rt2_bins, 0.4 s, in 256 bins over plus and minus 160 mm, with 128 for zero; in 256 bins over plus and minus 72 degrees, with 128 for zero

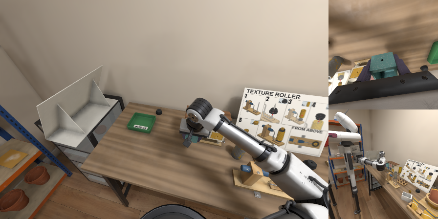R 642 -50 128, 26 -2 -97, 9 100 0, 56. Base. Camera 254 14 619, 75 12 -65, 16 -99 0

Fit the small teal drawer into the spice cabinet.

0 133 128 130 127 129 128 148 128 128 128
